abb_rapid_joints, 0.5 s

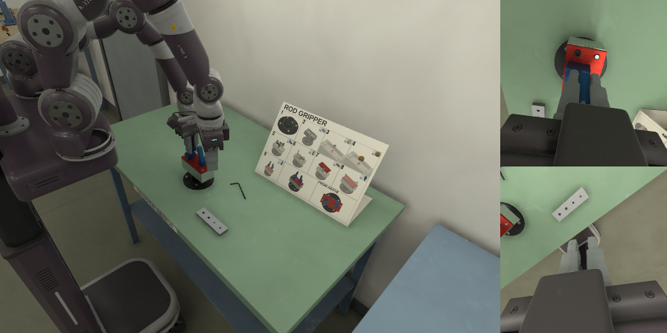R joints 31 6 36 114 0 25 -5, 312 -338 1085, -1 0 -100, -44 -90 0, 13. L joints -34 67 -6 97 -1 22 126, 423 -53 933, 0 1 -100, 100 2 0, 16. Torso joints 864. Base. Camera -69 -892 1602, 54 57 -62, 74 -67 3
T_ROB_R: MoveAbsJ [30.6,5.7,35.6,114.0,0.1,25.0,-4.6], vmax, fine, tool0;
T_ROB_R: g_MoveTo 13.4;
T_ROB_L: MoveAbsJ [-33.9,66.9,-5.6,96.7,-1.4,22.4,126.1], vmax, fine, tool0;
T_ROB_L: g_MoveTo 15.5;
Set_torso [863.7];
Set_base [0.0,0.0,0.0];

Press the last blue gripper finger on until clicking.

T_ROB_R: MoveAbsJ [30.6,5.8,35.7,113.8,0.1,25.0,-4.6], vmax, fine, tool0;
T_ROB_L: MoveAbsJ [-33.7,66.9,-5.5,96.6,-0.4,22.3,125.0], vmax, fine, tool0;
T_ROB_L: g_MoveTo 27.5;
Set_base [0.0,0.1,0.0];
